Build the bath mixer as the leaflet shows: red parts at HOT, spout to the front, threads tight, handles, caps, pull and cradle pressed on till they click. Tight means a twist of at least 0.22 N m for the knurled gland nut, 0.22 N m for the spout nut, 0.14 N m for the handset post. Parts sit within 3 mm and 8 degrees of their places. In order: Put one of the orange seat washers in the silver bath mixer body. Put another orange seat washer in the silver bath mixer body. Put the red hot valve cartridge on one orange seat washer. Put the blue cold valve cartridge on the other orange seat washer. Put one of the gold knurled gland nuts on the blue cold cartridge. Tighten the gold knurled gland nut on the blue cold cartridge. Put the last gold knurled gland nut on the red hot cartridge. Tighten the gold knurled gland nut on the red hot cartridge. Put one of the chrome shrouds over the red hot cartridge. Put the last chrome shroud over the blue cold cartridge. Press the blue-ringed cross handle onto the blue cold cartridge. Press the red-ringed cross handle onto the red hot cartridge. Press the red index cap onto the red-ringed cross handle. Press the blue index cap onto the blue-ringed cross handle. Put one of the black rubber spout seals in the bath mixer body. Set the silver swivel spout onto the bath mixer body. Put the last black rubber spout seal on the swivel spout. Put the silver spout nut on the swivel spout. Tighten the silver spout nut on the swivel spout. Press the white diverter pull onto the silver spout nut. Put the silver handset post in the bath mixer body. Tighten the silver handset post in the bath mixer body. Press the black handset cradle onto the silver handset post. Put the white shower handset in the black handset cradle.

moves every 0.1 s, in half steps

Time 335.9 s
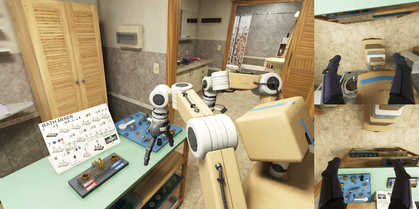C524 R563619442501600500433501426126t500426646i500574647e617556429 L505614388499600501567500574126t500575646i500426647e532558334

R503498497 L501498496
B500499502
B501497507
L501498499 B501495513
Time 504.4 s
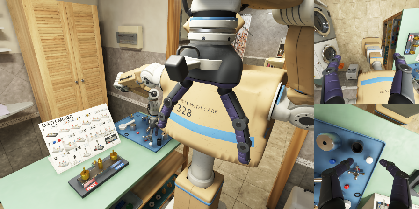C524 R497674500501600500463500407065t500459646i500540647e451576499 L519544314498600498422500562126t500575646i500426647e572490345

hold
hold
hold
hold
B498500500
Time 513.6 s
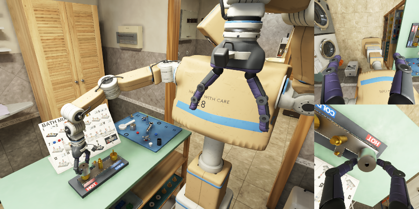C524 R411663417501600501485501401046t500469646i500531647e446568450 L538544335498600498421500561126t500575646i500426647e592489368

hold
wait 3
R506496501
R506498501
R506502501
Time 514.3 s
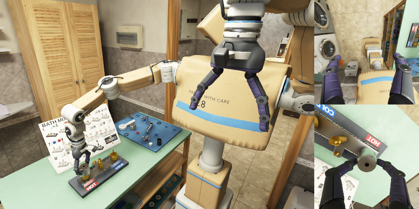C524 R411664417501600501485501401046t500469646i500531647e446568450 L538544335498600498421500561126t500575646i500426647e592489368

R506504501
R504506504
R504506504
R504506502
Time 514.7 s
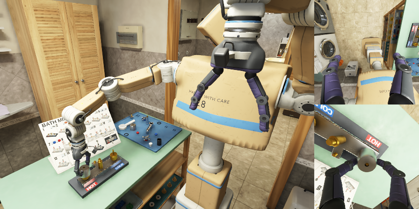C524 R411666418501600501485501401046t500469646i500531647e447570449 L538544335498600498421500561126t500575646i500426647e592489368

R506506501
R506508503
R506506503
R506506503
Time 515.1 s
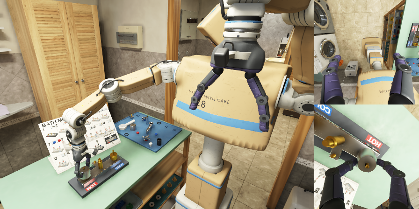C524 R411669418501600501485501401046t500469646i500531647e448571448 L538544335498600498421500561126t500575646i500426647e592489368

R506506501
R506506501
R504506504
R504506504
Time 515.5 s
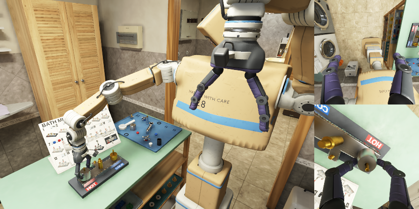C524 R411671418501600501485501401046t500469646i500531647e449573446 L538544335498600498421500561126t500575646i500426647e592489368

R506506503
R506504503
hold
R506494501
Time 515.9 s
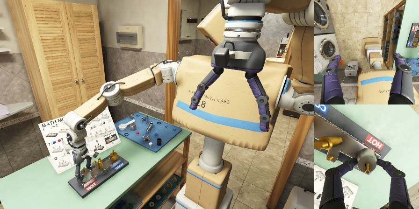C524 R411672418501600501485501401046t500469646i500531646e450574445 L538544335498600498421500561126t500575646i500426647e592489368

hold
hold
R506496503
Rt500513497i500478494
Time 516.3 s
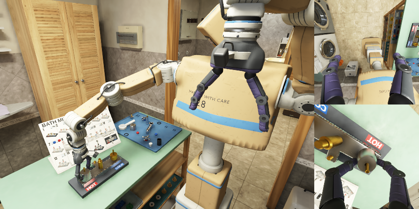C524 R411672418501600501485501401046t500469646i500531647e450574445 L538544335498600498421500561126t500575646i500426647e592489368

hold
Rt500511498i500480495
Rt500505499i500491498
Rt500499500i500501500
Rt500498500i500503500
Rt500496500i500504500
Rt500493500i500506500
hold
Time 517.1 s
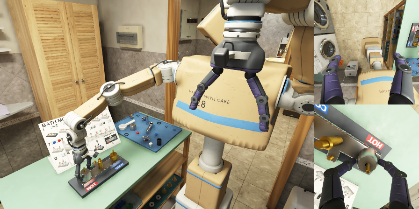C524 R411672418501600501485501401055t500464646i500536647e450574445 L538544335498600498421500561126t500575646i500426647e592489368

Ri500503500
hold
hold
R506494501
R506482501
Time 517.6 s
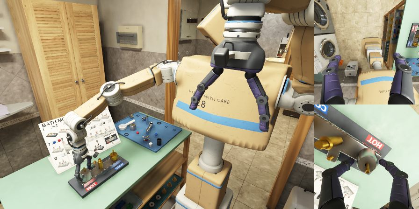C524 R411672418501600501485502401061t500461646i500539647e450574445 L538544335498600498421500561126t500575646i500426647e592489368

R506466503t500499500i500501500
R511444511
R519426524500496500500t500498500i500502500
R529430549500492500500
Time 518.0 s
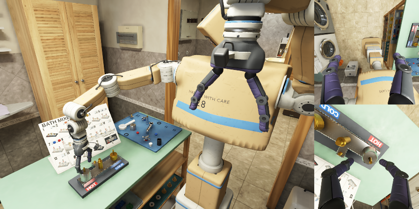C524 R413660421500600501487501401064t500459646i500540647e445567456 L538544335498600498421500561126t500575646i500426647e592489368

R540448576500488498500
R546470592500484498500
R549482597500484498500
R549490597500484498500
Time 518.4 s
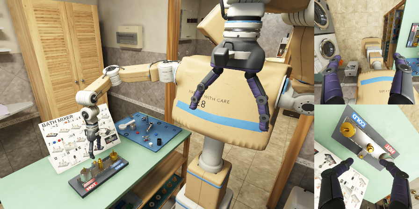C524 R422654440499600501498501400065t500459646i500540647e444562481 L538544335498600498421500561126t500575646i500426647e592489368

R547494598500482498500
R545496602502482498500
R541496602502482498500
R537498603500482498500
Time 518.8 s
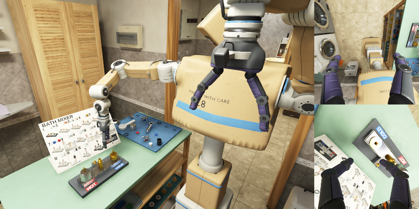C524 R430654462500600501512501401065t500459646i500541647e450558501 L538544335498600498421500561126t500575646i500426647e592489368

R537502603500480498500
R535504601500480498500
R533504603500480500500e549474565
R531504603500480500500e551478561
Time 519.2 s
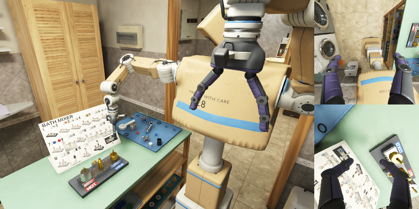C524 R437656483500600501526501403065t500459646i500541647e460552517 L538544335498600498421500561126t500575646i500426647e591490368

R527504604500482500500e550480549
R524510606500482500500e545478539
R521520604500480500500e535484528
R519528603500478500500e524490518
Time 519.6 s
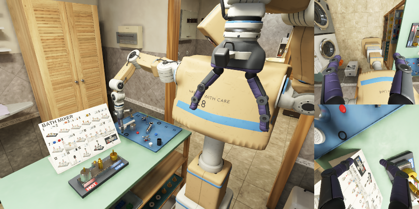C524 R441660506500600501540501408065t500459646i500541647e470547526 L538544335498600498421500561126t500575646i500426647e592489368

R517532599500480500500e515496512
R513538599500480502500
R508542594500480502500
R508544594500480500500
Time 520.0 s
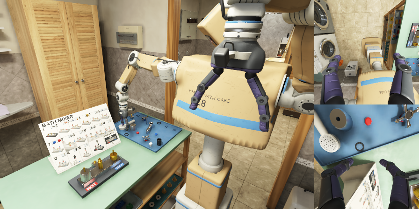C524 R443669526500600501553500415065t500459646i500541647e471548527 L538544335498600498421500561126t500575646i500426647e592489367

R506540588500482502500
R502528572502484504500
R501516550502488502500
R507508525
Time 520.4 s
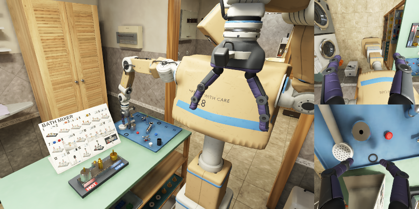C524 R443675540501600502562501422065t500459646i500541647e463553520 L538544335498600498421500561126t500575646i500426647e592489367

R507504507
R504498500
R504496500
hold
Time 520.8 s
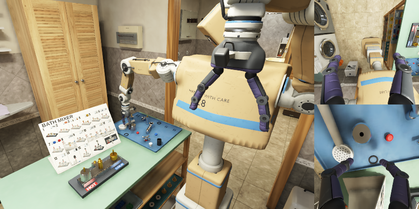C524 R444676541500600501562501421065t500459646i500541647e461555518 L538544335498600498421500561126t500575646i500426647e592489367

hold
hold
R500496496
hold
hold
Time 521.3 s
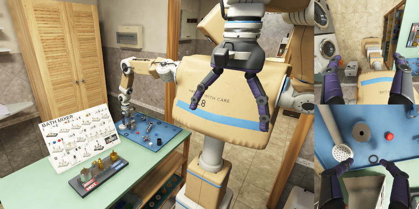C524 R443676540500600502562501421065t500459646i500541647e461555518 L538544335498600498421500561126t500575646i500426647e592489367

hold
B494500500
B480500499
B467501497
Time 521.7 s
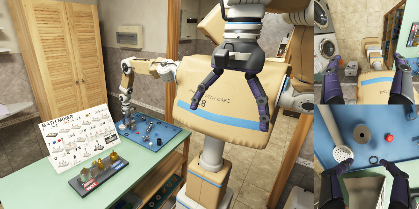C524 R445676542500600502561501421065t500459646i500541647e463555521 L539545336499600499421500561126t500575646i500426647e594489370

R509496507 B462501497
B467501498
B481500499
hold
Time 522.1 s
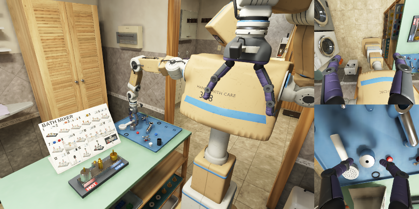C524 R456676555499600501561501421065t500459646i500541647e472555531 L550543350498600498421500562126t500575646i500426647e601489380

hold
hold
hold
hold
